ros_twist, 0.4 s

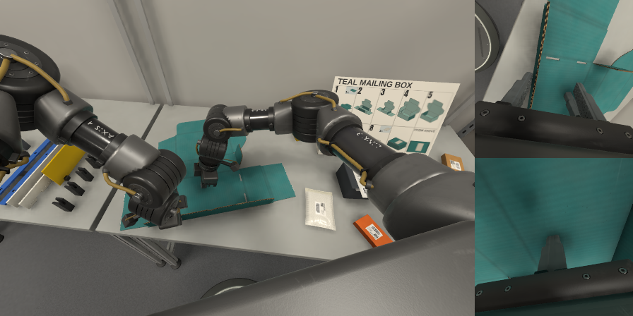R 511 10 17, 1 26 -96, -100 2 -1, 0. L 413 98 87, 38 0 -92, 92 -2 38, 70. Head -14 52. Camera 121 -18 651, 60 -15 -79, -24 -97 0

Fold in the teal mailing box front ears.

right_twist: {linear: {x: 0.000, y: 0.000, z: 0.000}, angular: {x: 0.00, y: 0.00, z: 0.00}}
right_gripper: {position: 0.000}
left_twist: {linear: {x: -0.045, y: 0.001, z: -0.018}, angular: {x: 0.00, y: 0.00, z: 0.00}}
left_gripper: {position: 0.070}
head: {pan: 0.00, tilt: 0.00}
